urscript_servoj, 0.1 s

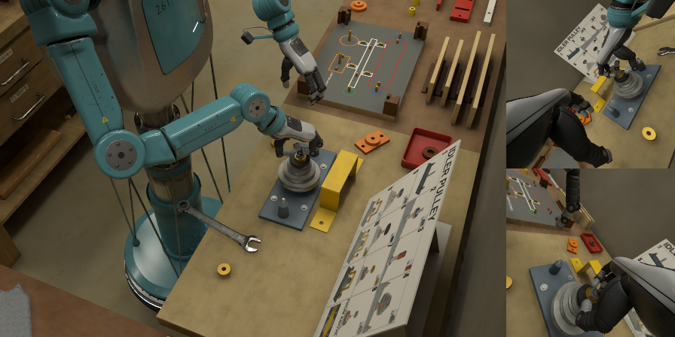R joints 30 27 -56 101 22 -62 32, 437 -70 961, -1 3 -100, 89 46 0, 15, tips 17 26 106, 17 67 107, 7 43 74. L joints 56 40 -90 122 21 -71 71, 381 91 1013, 0 0 -100, -94 34 0, 72, tips 15 -3 124, 24 -90 125, 6 -90 125. Torso joints 489. Base. Camera 728 -898 1899, -30 60 -74, 92 40 -4
servoj([0.5248, 0.4681, -0.9743, 1.7690, 0.3763, -1.0826, 0.5534]) # right
rq_move(216) # right
set_thumb([0.017, 0.026, 0.106]) # right
set_index([0.017, 0.067, 0.107]) # right
set_middle([0.007, 0.043, 0.074]) # right
servoj([0.9851, 0.6997, -1.5675, 2.1328, 0.3619, -1.2333, 1.2375]) # left
rq_move(63) # left
set_thumb([0.015, -0.003, 0.124]) # left
set_index([0.024, -0.090, 0.125]) # left
set_middle([0.006, -0.090, 0.125]) # left
set_torso([0.489])
set_base([0.000, 0.000, 0.0000])

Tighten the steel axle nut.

servoj([0.5256, 0.4652, -0.9769, 1.7629, 0.3780, -1.0863, 0.5521]) # right
rq_move(198) # right
set_thumb([0.016, 0.021, 0.106]) # right
set_index([0.016, 0.073, 0.106]) # right
servoj([0.9853, 0.6996, -1.5674, 2.1312, 0.3628, -1.2320, 1.2367]) # left
rq_move(64) # left
set_index([0.024, -0.091, 0.125]) # left
set_base([0.000, 0.000, -0.0005])
